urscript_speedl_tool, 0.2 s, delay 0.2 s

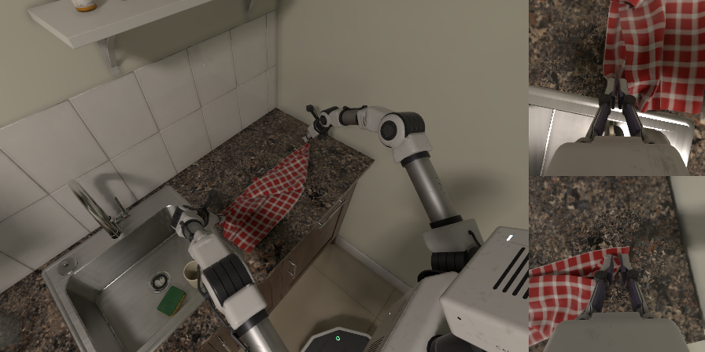R 173 836 930, -27 86 44, 85 0 52, 12. L -197 881 537, 32 81 49, 83 0 -55, 3. Camera 1835, -3 76 64, 100 3 0

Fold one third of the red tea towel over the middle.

speedl(in_tool([0.000, 0.000, 0.000, 0.00, 0.00, 0.00]), a=5) # right
rq_move(224) # right
speedl(in_tool([0.000, -0.001, 0.000, 0.00, 0.02, 0.00]), a=5) # left
rq_move(255) # left
